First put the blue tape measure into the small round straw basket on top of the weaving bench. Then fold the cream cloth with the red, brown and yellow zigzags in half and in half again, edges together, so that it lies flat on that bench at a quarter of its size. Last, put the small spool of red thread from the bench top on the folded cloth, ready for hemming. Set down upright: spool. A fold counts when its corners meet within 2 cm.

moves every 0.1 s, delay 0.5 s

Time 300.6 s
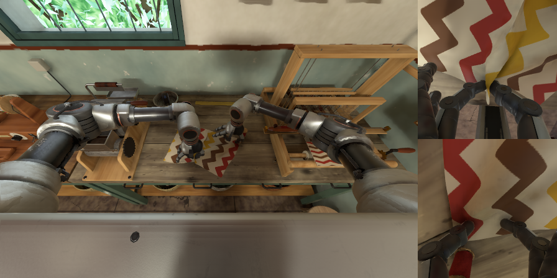C556 R534665360498600501408498539037t500471645i523602629m500526646r477602629e603591313 L484653327499600500600501500000t500510645i523422645m500493647r477422645e403580320 E500556

R464497514500498499500t500506500
R466499514500498499500
R469501513500499499500t500502500m500496499
R473503511500499499500t500507498i500498502m500488496r500497503
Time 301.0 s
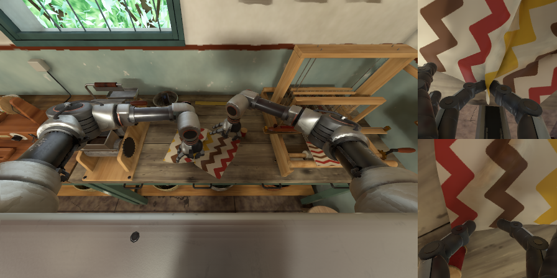C556 R529661362499600501408498538027t500475645i523602629m500520646r477602629e599590316 L484653327499600500600501500000t500510645i523422645m500493647r477422645e403580320 E500556

R477506509t500501500i500500499m500500501r500501500
R481507508501499500500m500503501
R484507506501499499500
R491504503i500504496
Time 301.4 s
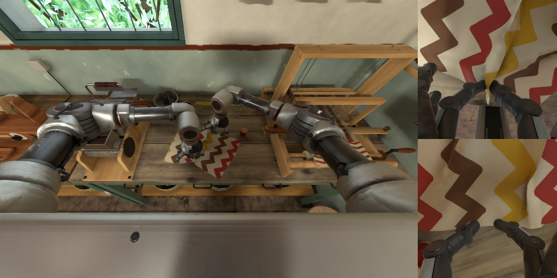C556 R514661368500600500407500537019t500480645i523602629m500517646r477602629e583589321 L484653327499600500600501500000t500510645i523422645m500493647r477422645e403580320 E500556

R497501501i500504496
R500500500500500501500i500504496
hold
hold
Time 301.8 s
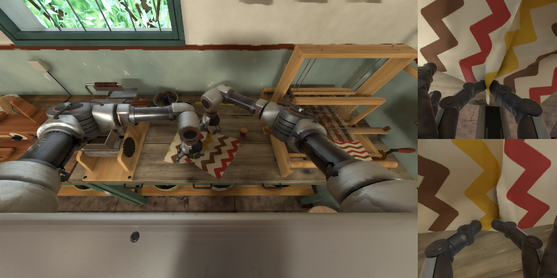C556 R505663372502600500406502535014t500482645i523599632m500514646r477602630e569589323 L484653327499600500600501500000t500510645i523422645m500493647r477422645e403580320 E500556

hold
R499500501i500504496
R497498501
R495497501
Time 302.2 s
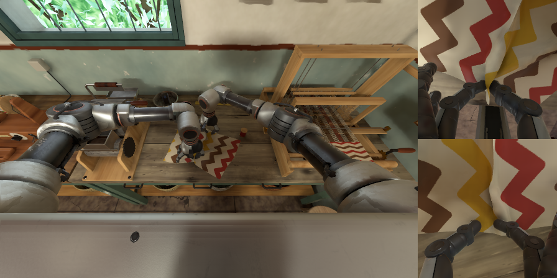C556 R503664373502600500406502535017t500482645i523599633m500516646r477601630e566589323 L484653327499600500600501500000t500510645i523422645m500493647r477422645e403580320 E500556

R494499502i500504496
R495501502
R498503501
R499505500
R500505500i500504496
